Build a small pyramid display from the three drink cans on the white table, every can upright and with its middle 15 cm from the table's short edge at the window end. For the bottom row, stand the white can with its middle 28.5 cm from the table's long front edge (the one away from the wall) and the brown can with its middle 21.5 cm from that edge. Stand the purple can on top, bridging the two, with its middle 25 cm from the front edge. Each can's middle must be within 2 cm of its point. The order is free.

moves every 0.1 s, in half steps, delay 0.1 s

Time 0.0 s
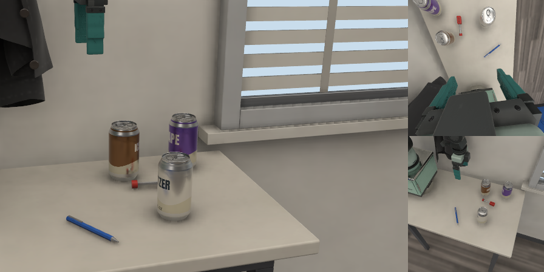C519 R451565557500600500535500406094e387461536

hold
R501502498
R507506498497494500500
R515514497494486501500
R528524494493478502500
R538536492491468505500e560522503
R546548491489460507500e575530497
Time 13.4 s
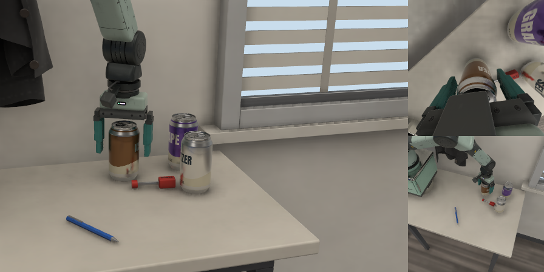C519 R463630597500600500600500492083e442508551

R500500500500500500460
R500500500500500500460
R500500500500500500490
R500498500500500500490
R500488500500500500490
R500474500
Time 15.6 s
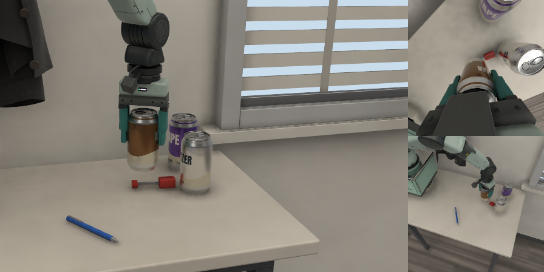C519 R481618575500600500600500492067e442502532

R574498434e517530447
R584504448
R593512462
R587528488
R572540510
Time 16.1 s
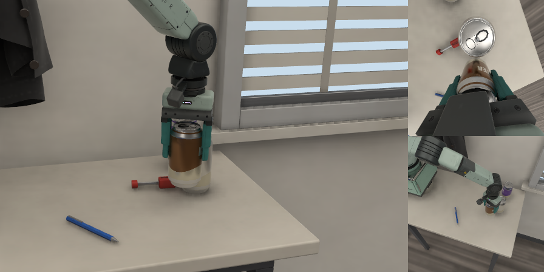C519 R502621565499600500600501492067e448516524

R550542518
R527538517
R511528512
R503518505
hold
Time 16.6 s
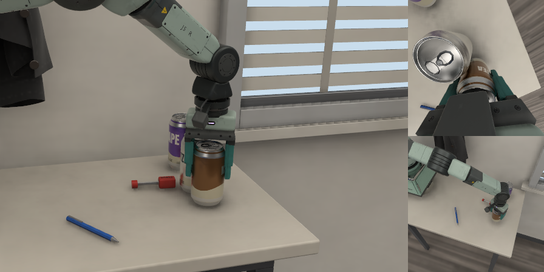C519 R509630568500600500600500492067e452528529

hold
hold
R500502500500500500527
hold
hold
R500500500
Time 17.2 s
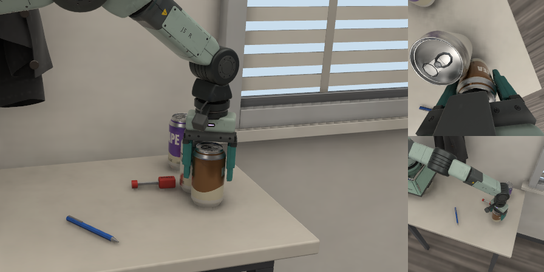C519 R509630568500600500600500492089e452528529

hold
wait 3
R500484500
R500464500
R500442500
R499428502
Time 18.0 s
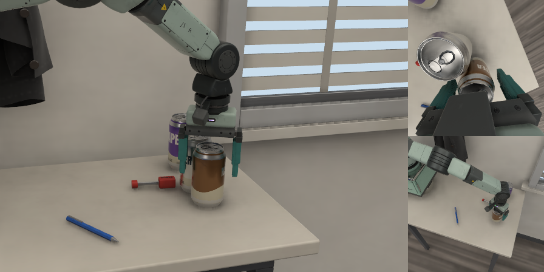C519 R509623568500600500600500492094e451523529

R499432504
R497446510
R493458525e492482506
R490468541
R485478560
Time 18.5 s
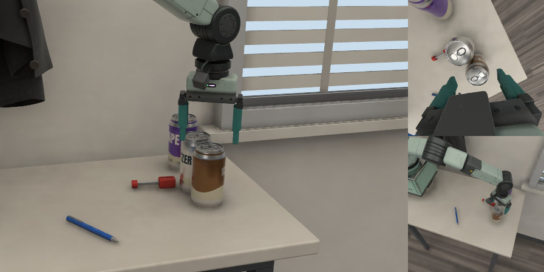C519 R508609573500600500600500492094e448515530

R480488574
R480496584
R478498593
R475500596
R477502595
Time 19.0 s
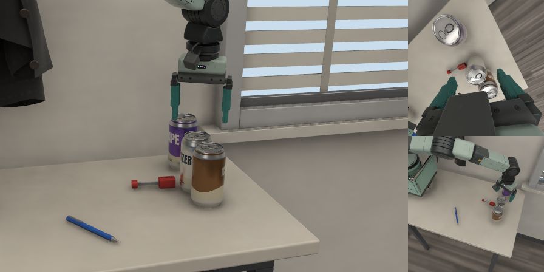C519 R502607597500600500600500492094e447517546

R476504589
R480508574
R487514557
R493514533e501524521
R495512516
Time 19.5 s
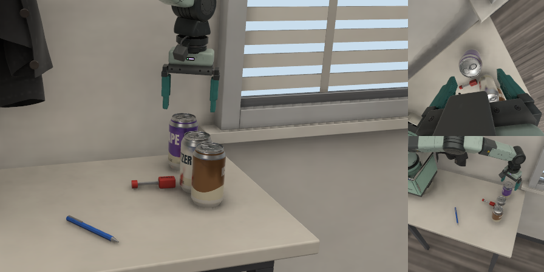C519 R498610615500600500600500492094e446523559

R499506504
R500504500
R500502500
hold
hold
R493512502
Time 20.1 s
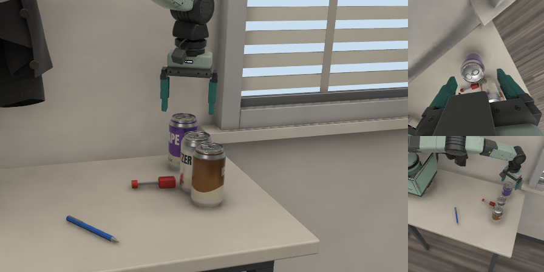C519 R497611616500600500600500492094e446524559

R485526503
R487550503
R496566502
R497568500
R500556500
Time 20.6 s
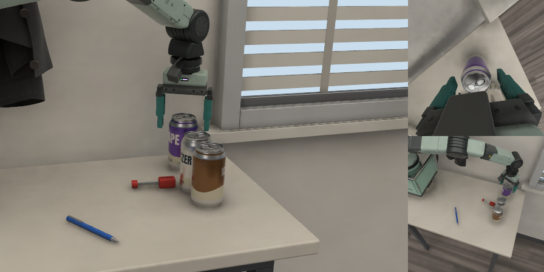C519 R495626616500600500600500492094e447530561

R502538501
R500524500
hold
R501502498
R500500500500500500460
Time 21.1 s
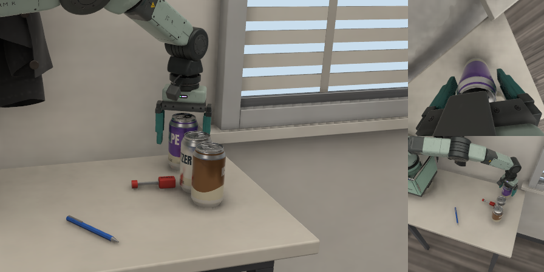C519 R495630616500600500600500492094e447534562

R500500500500500500460
R500500500500500500460
R500500500500500500460
R500500500500500500460
R500500500500500500490
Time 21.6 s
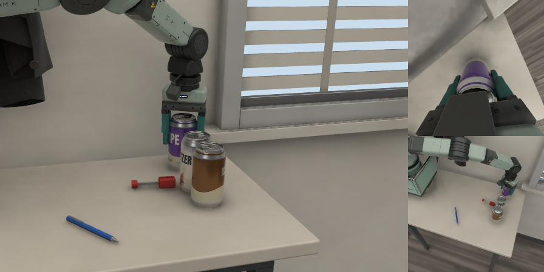C519 R495630616500600500600500492066e447534562

R500498500500500500490
R500488500500500500490
R500474500
R502458501
R500450500
R500456500
R500470500
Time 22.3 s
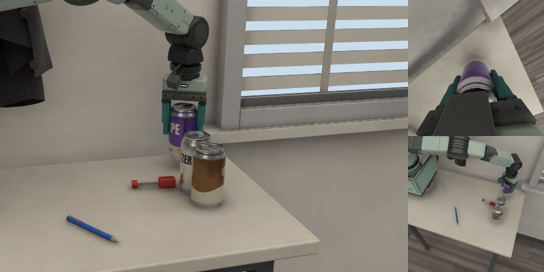C519 R495621616500600500600500492066e446528560

R500486500
hold
hold
R502478494
R504456485
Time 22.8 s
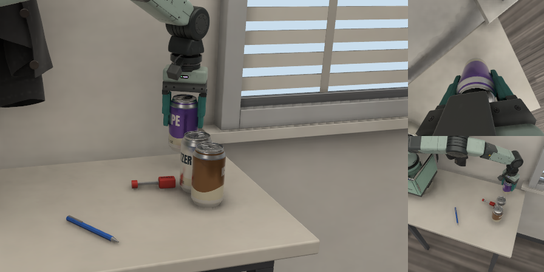C519 R496616615500600500600500492066e446526560

R510428472
R513410462e495448459
R517408447
R522418432
R523440418
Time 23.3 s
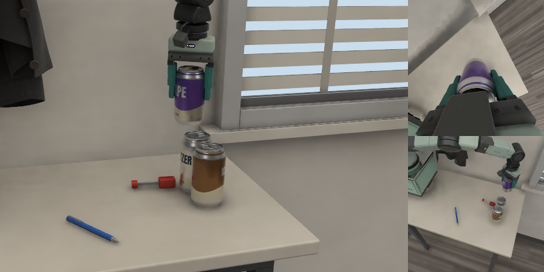C519 R500594601500600500600500492066e444512548

R526462405
R527492401
R524514408
R516528433
R512532460
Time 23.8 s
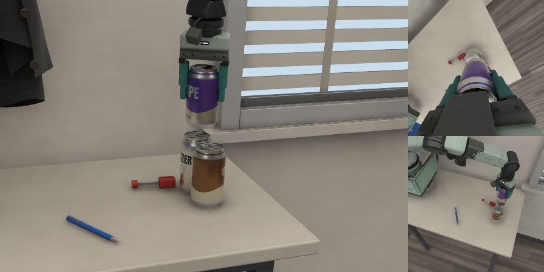C519 R505595579500600500600500492066e444508533

R505528481e509516486
R501518493
R501506498
hold
hold
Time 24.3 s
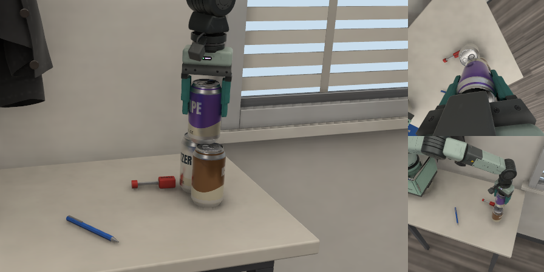C519 R506600577500600500600500492066e446510531

hold
R500502500500500500528
hold
hold
hold
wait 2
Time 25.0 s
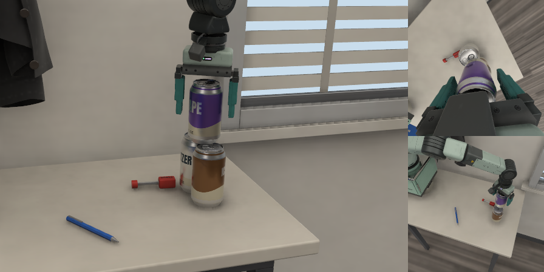C519 R506600577500600500600500492094e446510531

R500490500
R500470500
R500446500
R500422500
R497414500
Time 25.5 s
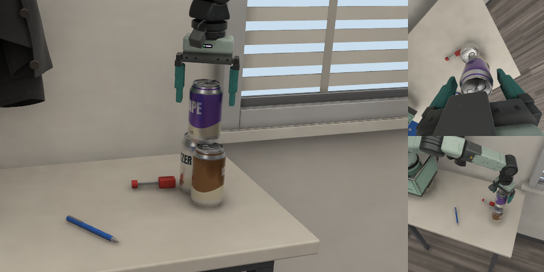C519 R506586577500600500600500492094e443505531

R496424499
R484442495
R468452492
R453464488
R440472482e460448467
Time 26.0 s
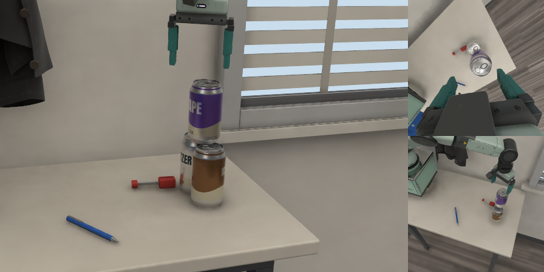C519 R498572574500600500600500492094e436493528

R441482483e463456470
R456490487
R472494493
R490498497
hold
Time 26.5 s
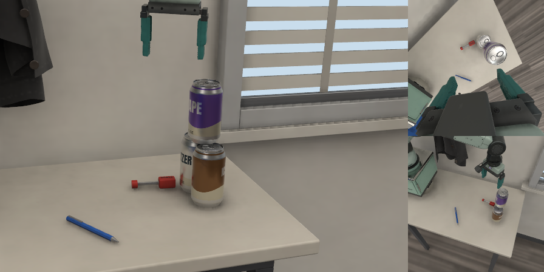C519 R489570572500600500600500492094e429486523

hold
hold
R500500500
hold
hold
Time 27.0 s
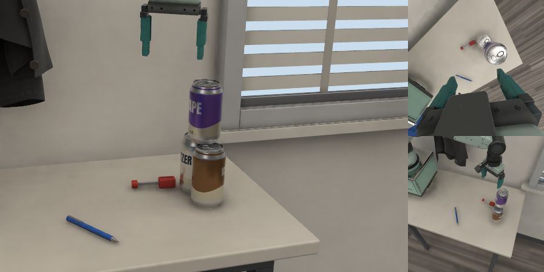C519 R489570572500600500600500492094e429486523

hold
hold
hold
hold
hold
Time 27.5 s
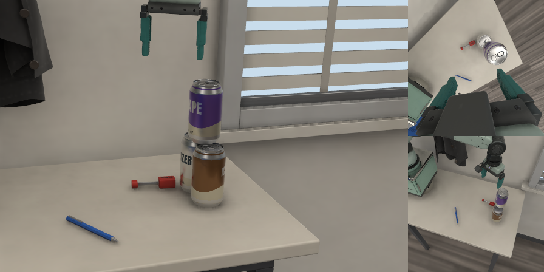C519 R489570572500600500600500492094e429486523

done
